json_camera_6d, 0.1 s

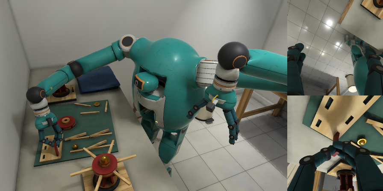R -406 216 900, 16 93 33, 60 -36 72, 0, tips 0 -6 145, 12 4 145, -12 10 147. L 212 95 627, -4 82 57, -75 -40 53, 126, tips 0 75 145, 12 -74 147, -12 -74 147. Base. Camera 792, 4 -82 -57
{"right": {"position": [-0.406, 0.216, 0.900], "rotation": [-0.786, -0.084, 0.613, 0.598, -0.358, 0.717], "gripper": 0.000, "thumb": [0.000, -0.006, 0.145], "index": [0.012, 0.004, 0.145], "middle": [-0.012, 0.010, 0.147]}, "left": {"position": [0.212, 0.095, 0.627], "rotation": [-0.662, 0.402, -0.633, -0.748, -0.404, 0.526], "gripper": 0.126, "thumb": [0.000, 0.075, 0.145], "index": [0.012, -0.074, 0.147], "middle": [-0.012, -0.074, 0.147]}, "base": [0.000, 0.000, 0.000]}

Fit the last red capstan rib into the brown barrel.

{"right": {"position": [-0.406, 0.215, 0.899], "rotation": [-0.786, -0.084, 0.613, 0.598, -0.358, 0.717], "gripper": 0.000, "thumb": [0.000, 0.004, 0.140], "index": [0.012, -0.001, 0.142], "middle": [-0.012, -0.002, 0.142]}, "left": {"position": [0.212, 0.095, 0.627], "rotation": [-0.662, 0.402, -0.633, -0.748, -0.404, 0.526], "gripper": 0.126, "thumb": [0.000, 0.075, 0.145], "index": [0.012, -0.074, 0.147], "middle": [-0.012, -0.074, 0.147]}, "base": [0.000, 0.000, 0.000]}
